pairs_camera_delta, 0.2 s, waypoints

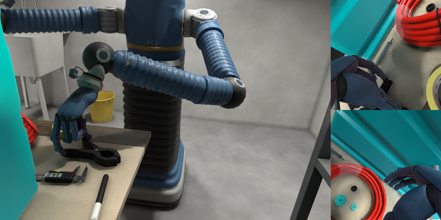R -519 -117 642, -4 91 41, -14 40 -91, 116, tips 15 -27 139, 23 111 142, 6 111 142, -11 111 137. L -239 89 657, -4 91 41, 42 -36 83, 50, tips 15 4 142, 15 -87 141, 6 -35 80, -8 -31 70. Camera 379, 4 -91 -41

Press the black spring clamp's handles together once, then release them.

R: position x=+0 y=+0 z=+0 rotation rx=+0.0 ry=+0.0 rz=+0.1 | L: position x=+0 y=+1 z=+1 rotation rx=-0.5 ry=+0.0 rz=-0.1 grip=+7 thumb thumb_x=+1 thumb_y=+6 thumb_z=+1 index index_x=+1 index_y=-1 index_z=+0 middle middle_x=+0 middle_y=+0 middle_z=+0 ring ring_x=+0 ring_y=+0 ring_z=-1
